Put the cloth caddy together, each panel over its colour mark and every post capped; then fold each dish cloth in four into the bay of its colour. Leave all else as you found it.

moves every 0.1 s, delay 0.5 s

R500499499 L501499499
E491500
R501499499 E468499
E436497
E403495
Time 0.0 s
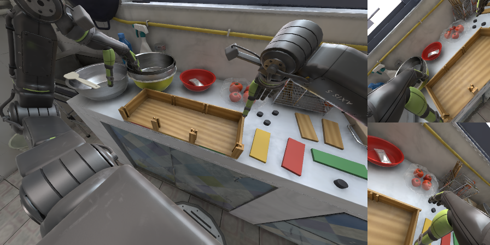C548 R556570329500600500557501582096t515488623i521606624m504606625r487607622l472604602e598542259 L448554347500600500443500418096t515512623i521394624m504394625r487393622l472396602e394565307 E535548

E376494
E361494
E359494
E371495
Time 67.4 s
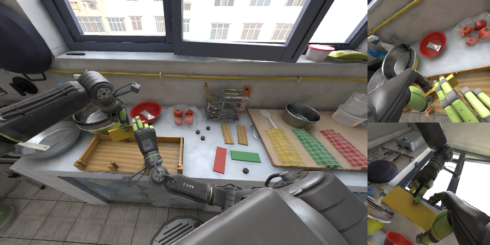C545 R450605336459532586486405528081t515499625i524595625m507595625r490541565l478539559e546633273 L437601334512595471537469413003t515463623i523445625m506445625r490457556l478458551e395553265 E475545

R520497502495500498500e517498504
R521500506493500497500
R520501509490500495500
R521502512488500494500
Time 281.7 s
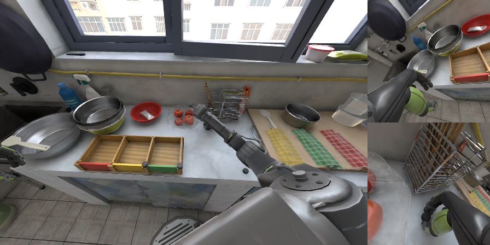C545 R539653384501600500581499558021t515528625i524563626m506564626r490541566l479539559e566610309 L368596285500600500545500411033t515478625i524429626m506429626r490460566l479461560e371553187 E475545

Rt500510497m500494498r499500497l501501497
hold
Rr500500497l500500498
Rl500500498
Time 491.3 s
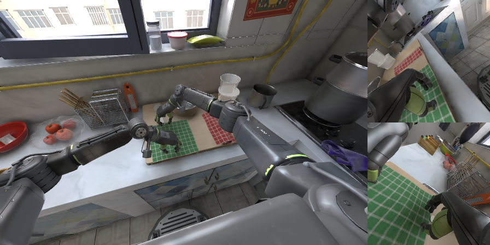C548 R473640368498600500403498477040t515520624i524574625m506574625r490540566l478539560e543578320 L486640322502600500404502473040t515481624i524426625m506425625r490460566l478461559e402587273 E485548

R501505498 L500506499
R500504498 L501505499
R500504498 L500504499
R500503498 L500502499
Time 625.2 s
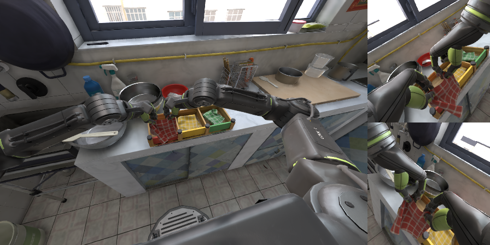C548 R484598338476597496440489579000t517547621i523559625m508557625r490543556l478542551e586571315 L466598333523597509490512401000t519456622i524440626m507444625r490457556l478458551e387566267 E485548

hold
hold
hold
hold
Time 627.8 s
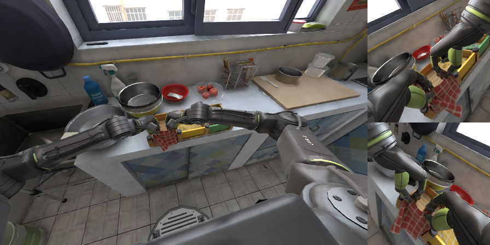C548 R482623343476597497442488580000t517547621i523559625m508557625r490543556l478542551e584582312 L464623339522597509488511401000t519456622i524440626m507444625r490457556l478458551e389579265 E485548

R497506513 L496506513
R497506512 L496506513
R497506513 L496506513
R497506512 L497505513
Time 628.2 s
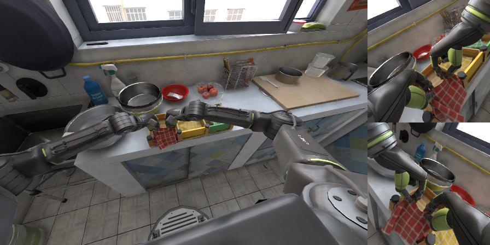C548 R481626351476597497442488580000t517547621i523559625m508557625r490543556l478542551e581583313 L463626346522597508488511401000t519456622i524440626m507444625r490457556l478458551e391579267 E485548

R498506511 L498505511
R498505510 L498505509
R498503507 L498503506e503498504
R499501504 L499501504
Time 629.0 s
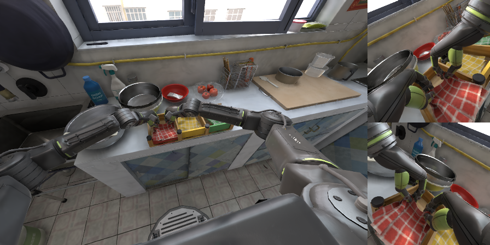C548 R478632362476597497442488580000t517547621i523559625m508557625r490543556l478542551e575584314 L460632357522597508488511401000t519456622i524440626m507444625r490457556l478458551e395580271 E485548

hold
hold
hold
hold
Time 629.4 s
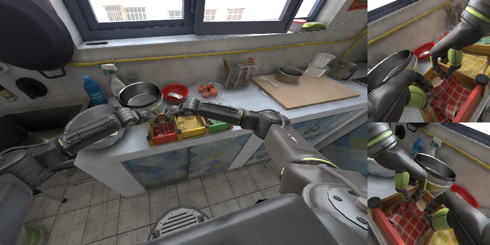C548 R478632362476597497442488580000t517547621i523559625m508557625r490543556l478542551e575584315 L460632358523597509488511401000t519456622i524440626m507444625r490457556l478458551e395580272 E485548

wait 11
R500500501 L500499500
R500501502 L499500503
R499503505 L498502506
R498504507 L498503507
R498504508 L498504508
R498503509 L497504509
R497503509 L497503508
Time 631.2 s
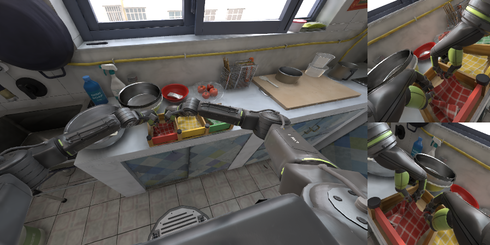C548 R478633363476597497442488581000t517547621i523559625m508557625r490543556l478542551e574584315 L460632358523597509489512401000t519456622i524440626m507444625r490457556l478458551e396580272 E485548

R497503509 L498503508
R498504508e492497503 L498504507
R498505507 L498505506
R498504505 L498505506
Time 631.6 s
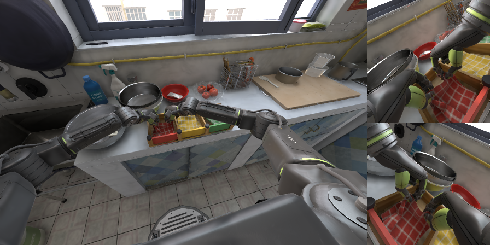C548 R477635367476597497442488580000t517547621i523559625m508557625r490543556l478542551e572585315 L458635362523597508488511401000t519456622i524440626m507444625r490457556l478458551e398580274 E485548

R499505504 L498505505
R500505504 L498505504
R500504504 L499505503
R500503503 L499504502
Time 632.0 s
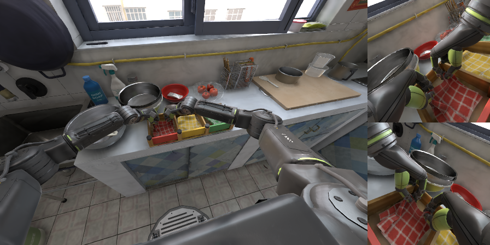C548 R476637370476597497442488581000t517547621i523559625m508557625r490543556l478542551e569584316 L458637365523597508488511401000t519456622i524440626m507444625r490457556l478458551e401581275 E485548

R499502501 L499502501
hold
hold
hold
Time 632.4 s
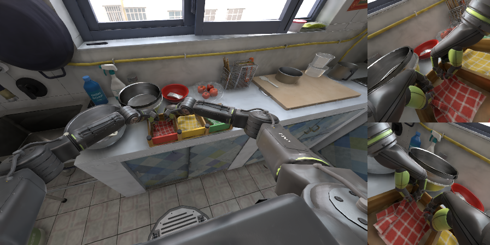C548 R475640373476597497442488580000t517547621i523559625m508557625r490543556l478542551e567585316 L457639368523597509488511401000t519456622i524440626m507444625r490457556l478458551e403582276 E485548

hold
L500499498
R501499498t502524487i497482493
R501499497t501517492i498486495m497489495r500499502l500499501 L501500497t499481491i497516494m498511494r500501502l500501501
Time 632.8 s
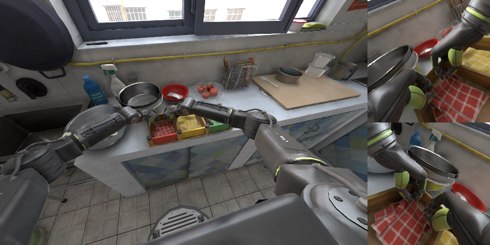C548 R475641374476597497442488581000t517547621i523559625m508557625r490543556l478542551e566586316 L457641369522597509489512401000t519456622i524440626m507444625r490457556l478458551e403582276 E485548

R501499496t499498500i500496498m498498499r500499503l501498505 L501499496t497499499i499505498m499500499r500502506l501502505
R501499496t498486503i500504500m498505501r500498508 L501499496t496512502i500497499m500493500l501503506
R501498497t498483503i500505500m499506500r500498507l501499507 L500498497t496514502i500496499m500492500r500501507l501502506
R501496497t498484502i500506500m500506500 L500497497501500500500t497514502i500495500m500493501
R500494497t499494501i500502500r500500502l500499502 L500494497t499505501m500498501r500501503
R500491497501501500500r500500502l500500501 L500490497501500500500r500500502l500500501
R501489498502501501500t500502500m500499500r500500501 L499487497502500500500l500500501
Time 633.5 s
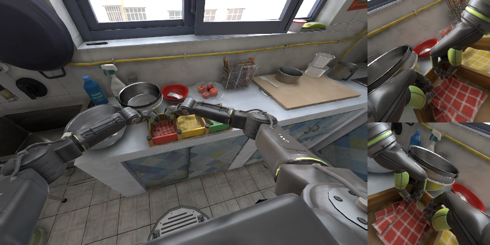C548 R475641373476597497442488580000t517545622i524559625m507558625r490542559l479540554e567586316 L457641368523597509488512401000t518457622i524441626m506443625r490459560l478460554e403583276 E485548

R501487498m500499500 L499487497502500499500
R501487498501500501500 L500487498502499499500
R501486498502500501500 L499487497
R502486497502500501500 L498487496502500500500e494493499
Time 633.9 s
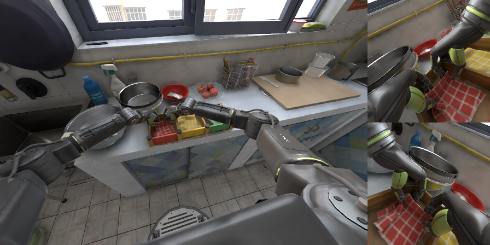C548 R475639372476597497442488581020t515529625i524564625m506564625r490540565l479539559e568585316 L457639367522597510489513401019t515471625i524437625m506436625r490460565l479461559e401582275 E485548

R502485496501500501500 L499486495502500500500
R502485496501501501500 L499486495502500500500
R502487496501501501500 L499488496
R501491497501500501500 L500491498501500500500
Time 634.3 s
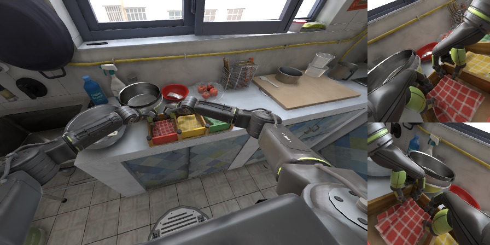C548 R476635372474597499443485581018t515530624i524563625m506563625r490540566l479539560e570584316 L457634367523596513490515402018t515470625i524437625m506437625r490460566l478461559e399581274 E485548

R501495498
L500498499
hold
hold
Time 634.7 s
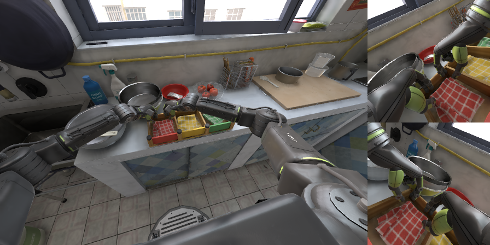C548 R477628371473596502444482581018t515530624i524563625m506563625r490540566l479539560e573583316 L456628365523596515489518402018t515470625i524437625m506437625r490460566l478461559e396578273 E485548

B500498500
R500499499 B500491500
B501481499
L504499499500500500500 B501471499
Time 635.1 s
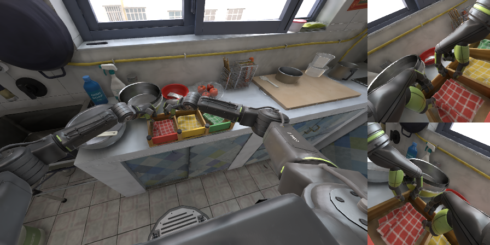C548 R477627371472596502444482581018t515530624i524563625m506563625r490540566l479539560e573583316 L456627365523596516490519402018t515470625i524437625m506437625r490460566l478461559e396578273 E485548

B501462499
B501454499
L501498499 B502447498
B502443498
B502440498
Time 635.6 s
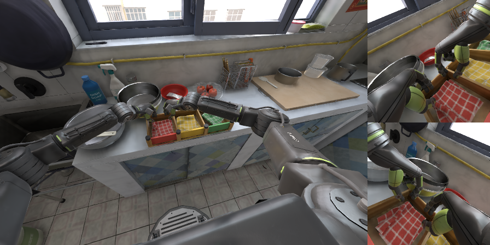C548 R478627371473596503444482581018t515530624i524563625m506563625r490540566l479539560e577583317 L457627366524596516490519402018t515470625i524437625m506437625r490460566l478461559e400578274 E485548

B501437498
B501437498
B502439498
B502442498
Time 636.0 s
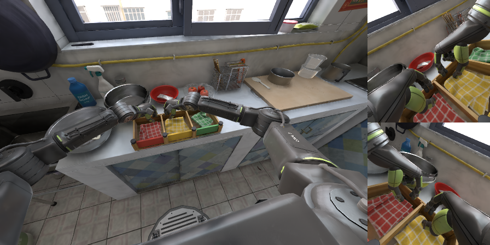C548 R477627371472596502444482581018t515530624i524563625m506563625r490540566l479539560e577583317 L456627365523596516490519402018t515470625i524437625m506437625r490460566l478461559e399578274 E485548

B502446499
B501452499
B501460499
B501468499
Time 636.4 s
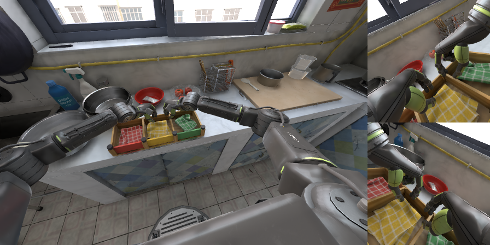C548 R476627371472596502444482581018t515530624i524563625m506563625r490540566l479539560e573583316 L456627365523596516490519402018t515470625i524437625m506437625r490460566l478461559e395578273 E485548

B501478499
B500488499
hold
hold
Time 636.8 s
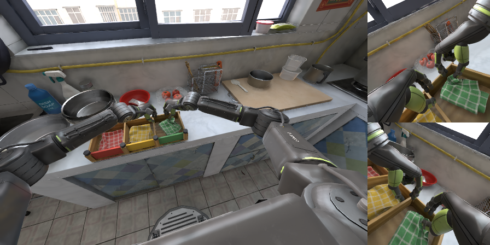C549 R476627370472596502444482581018t515530624i524563625m506563625r490540566l479539560e574582316 L455627365523596516490518402018t515470625i524437625m506437625r490460566l478461559e397578273 E485548

hold
hold
hold
hold
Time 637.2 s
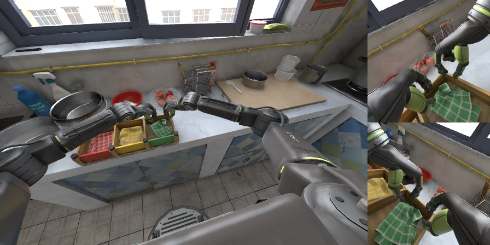C549 R476627370472596502444482581018t515530624i524563625m506563625r490540566l479539560e572583315 L455627365523596516490518402018t515470625i524437625m506437625r490460566l478461559e394578272 E485548

hold
hold
L497497498500500499500
L495496497499499499500t500501500i500499501m500498500
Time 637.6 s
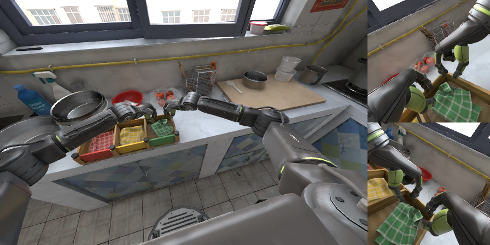C548 R477627371472596502444482581018t515530624i524563625m506563625r490540566l479539560e574583316 L456627365523596516490519402018t515470625i524437625m506437625r490460566l478461559e396578273 E485548

L491494496499499498500
L489493495498499497500i500499500
R498500498500501498500 L487492495498499496500
R497502497500502495500t500504500i500496500m500496500 L486492494498498496500t500503500i500497500m500497500
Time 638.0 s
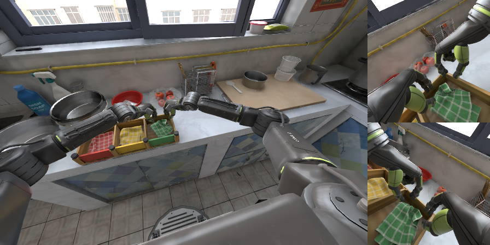C548 R477627371472596502444482581018t515530624i524563625m506563625r490540566l479539560e573583316 L456627365524596516490518402018t515470625i524437625m506437625r490460566l478461559e395578272 E485548

R494504495501504492500t501509498i500496499m500497499r500500499l500500499 L486492494498498496500i500497500
R492505494501506490500t500504500i500496500m500496500r500499500l500499500 L487492495498499496500m500498500
R490506493501507488500t500501500i500499500m500500501r500500501l501500500 L487492495498499496500
R491506494501507488500t501507498i499496499m500496499r500500499l500500499 L487492494498498496500t501503500i500497500m500498500
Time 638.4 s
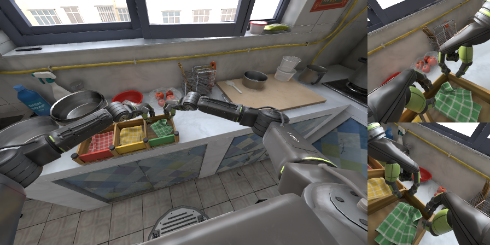C548 R477627371472596502444482581018t515530624i524563625m506563625r490540566l479539560e573583316 L452625364527595514492517402021t515471625i524435626m506435625r490460566l478461559e392577270 E485548

R491507493502506489500t500503500i500496500m500496500r500501500l500501500 L487492494498498496500
R493508494502506490500m500495500l500500501 L488492495498498496500m500498500
R494510496502505491500t499500502i501497501m500497501r500500501 L488491494499498495500t500501500
R494513497502505493500t500502500i500496500m500496500 L489491493499498495500t500503500i500498500m500497500
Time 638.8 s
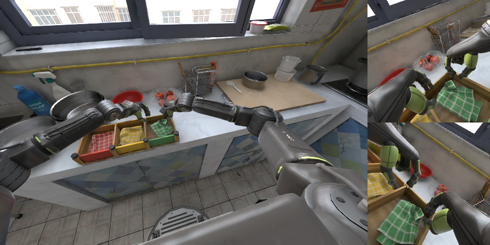C548 R475630369485599504448488584009t515536624i524559625m506559625r490540566l478539559e565583318 L446622362532594512495514401026t514474625i524433625m506432625r490460566l478461559e388575266 E485548

R495515497502505494500t500504500i500495500m500496500 L488492493499497494500
R496515496502505495500t501510497i499495498m499495498r500500499l500500499 L489492494500497494500i500498500
R498513497502504496500t502522490i497489495m499490494r500500497l500500497 L488492494500497494500
R499511498501503497500t504533482i496484492m498484490l501500497 L488492493500497494500t500503500i500497500m500497500e492496490
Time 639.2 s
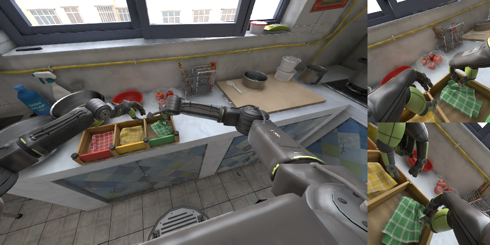C548 R471634367503600508455494589002t515539624i524555626m506554625r490541566l479539560e556583319 L440618359539592511499512401031t515476625i524430625m506430626r490460566l478461559e385574263 E485548

R499510498r500500497l501501497 L488492493500497495500
R501509499i497483492m498486492r500500497l501501497 L488491494500497495500t500502500m500498500
R501507499r500500497 L488491495500497494500
R501506499r500500497l500500498e497500500 L488492494499497494500t500503500i500497500m500497500
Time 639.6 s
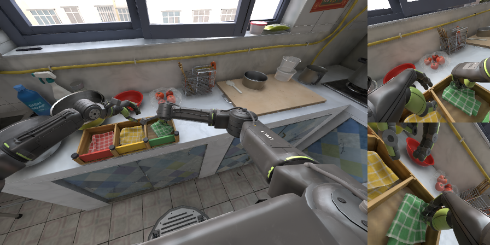C548 R470640366510599510460495592000t515543624i524551625m506551625r490540566l479539559e549586318 L436615357545588512504511401036t515479625i524428625m506427626r490460566l478461559e382574258 E485548

R500505499i495484492r500500497l500500498 L488491494499497494500
R501503499i494486493l500500498 L489491494500497495500
Rr500501498l500501498 L492493495500498496500
R501501499r500501498 L496494496500499497500
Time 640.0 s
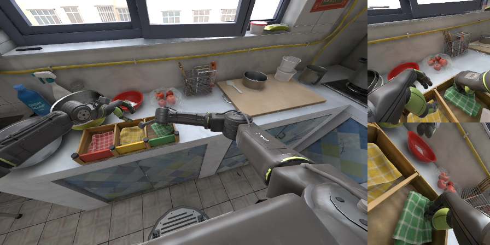C548 R470644366513599510462495592000t515546623i522551625m507549624r490540562l479540555e547587317 L430612355552584514510510401041t515481625i524425625m507425626r490460566l478461559e378573253 E485548

Rt503525485i493489494l500501499
Rr499501499l500501499
Ri494490495
Rr500501499
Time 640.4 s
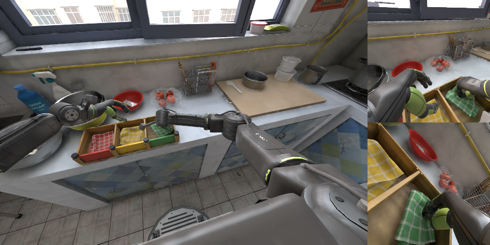C548 R470647366512599510462495592000t516549622i526548624m507549624r490540558l479540553e547588317 L425609353558580516515509402046t515484625i524422625m507422626r490460566l478461559e376572248 E485548

Rr500502499
hold
hold
hold
hold
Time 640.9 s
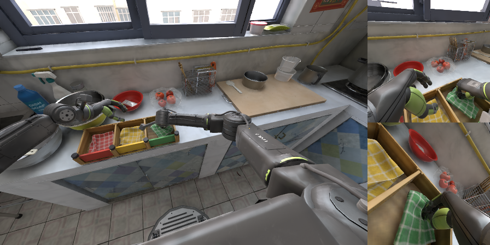C548 R469647366512599510462495592000t516549621i526547624m507549624r490543556l478542551e547588317 L424608352559579516515509402047t515484625i524422625m507422626r490460566l478461559e376572248 E485548

R502500499
R502499498
R502499496
R502499494
R501499492
R501500492 L502498499
R501500492
R501499491
R501499491
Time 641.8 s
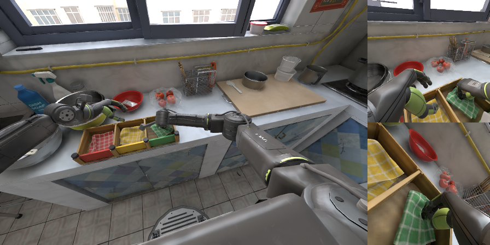C548 R470647365512599510462495592000t516549621i526547624m507549624r490543556l478542551e547588317 L424608352559579516515509402047t515484625i524422625m507422626r490460566l478461559e376572248 E485548

R501499492
R501497494
R501494496
R500491500500501500500
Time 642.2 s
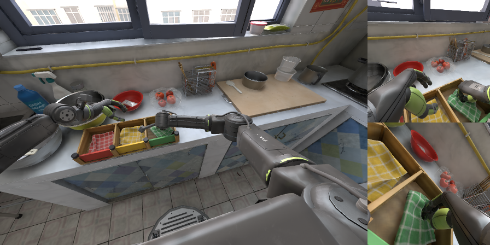C548 R469647362512599510462495592000t516549621i526547624m507549624r490543556l478542551e548589317 L425608352559579516515509402047t515484625i524422625m507422626r490460566l478461559e376572248 E485548

R500489503t503524486
R499487504500503500500t502516491i495493496m499492495r500499502l500499501
R498487506500505500500t500500499i497502500m500501499r500499504l501498503
R498487507500505500500t499481503i499517502m500514501r500496507l501498507
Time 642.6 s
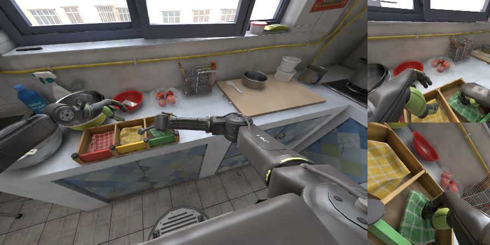C548 R469646359512599510462495592000t516549621i526547624m507549624r490543556l478542551e549589316 L425608352559579516515509402047t515484625i524422625m507422626r490460566l478461559e376572248 E485548

R498488508500505500500t498486503i499509501m499508502r500498507l500499504
R499490507500504500500t499479503i500514501m500515502r500499505
R499493504500503500500i499508500r500501503l500500502
R500496502m500507500r500500502
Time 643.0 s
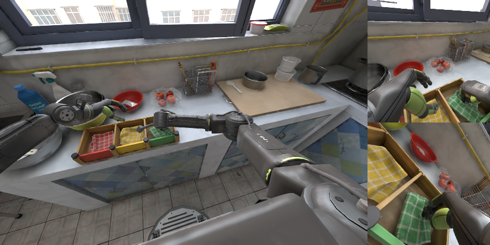C548 R469642360513599510465495594000t517549621i526549624m507550624r490543557l478541552e547587317 L425608352559579516515509402047t515484625i524422625m507422626r490460566l478461559e376572248 E485548

Rt500497500
Rl501500501
hold
hold
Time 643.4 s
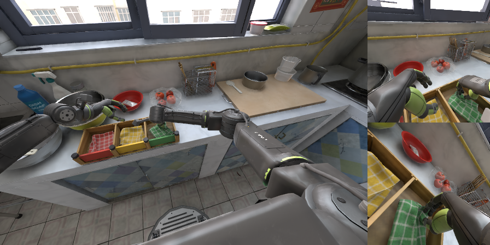C548 R468637364514599508472496596022t515529624i525565626m507565625r490540565l478540557e544585318 L425608352559579516515509402047t515484625i524422625m507422626r490460566l478461559e376572248 E485548

Rl500500501
R502498499
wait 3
R501499501501500501500
R500500503503500501500t500501500i500499500m500499500
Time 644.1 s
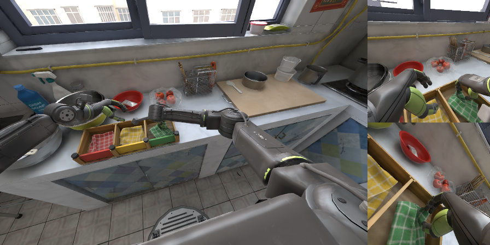C548 R468637364514599508472496596027t515526624i524567625m507568625r490540566l479539560e543585318 L425608352559579516515509402047t515484625i524422625m507422626r490460566l478461559e376572248 E485548

R498500505504499502500t500507499i499496499m499496499r500500499l500500499e500499500
R496500506504499503500t500503500i500497500m500497500r500501500l500499500e498499500
R497500508504499503500t501509498i499495499m500495498r500500499l500500499
R498501506504499503500t500498500i500501500m500501500r500500501l501500500
R499502504503500502500t500498500i500501500m500501500
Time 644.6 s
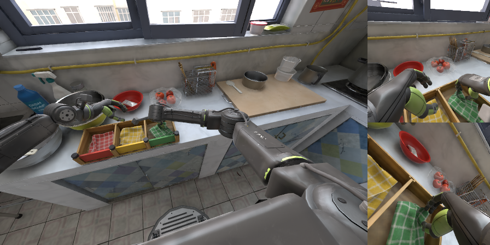C548 R468637365513599510472494596027t515526624i524567625m507568625r490540566l479539560e544585318 L425608352559579516515509402047t515484625i524422625m507422626r490460566l478461559e376572248 E485548

R500505502502500501500t499496501l500500501
R501506501
R501507500
R501507499r500500499
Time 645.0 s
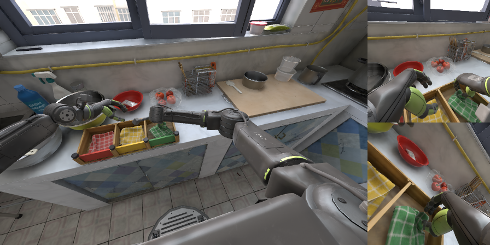C548 R466638368509598515471488595016t516533623i523563625m506563624r490540566l478539559e544585318 L425608352559579516515509402047t515484625i524422625m507422626r490460566l478461559e376572248 E485548

R500507499
R500505499
R501504499
R502504499
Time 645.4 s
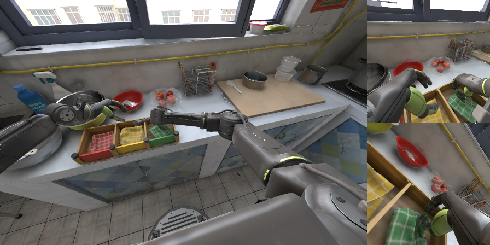C548 R465640369508598518471485595021t515529624i523565625m506565625r490540567l479539560e543587317 L425608352559579516515509402047t515484625i524422625m507422626r490460566l478461559e376572248 E485548

R502503499
R501502499
R501501500
hold
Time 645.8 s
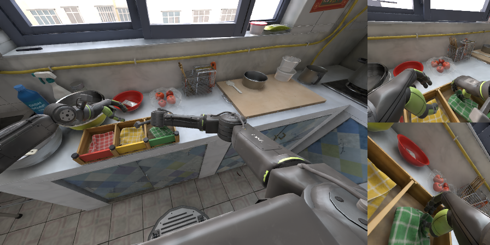C548 R465644369508598518471485595022t515529624i523565625m506565625r490540566l478539560e543588316 L425608352559579516515509402047t515484625i524422625m507422626r490460566l478461559e376572248 E485548

R501499499
hold
R501499499
hold
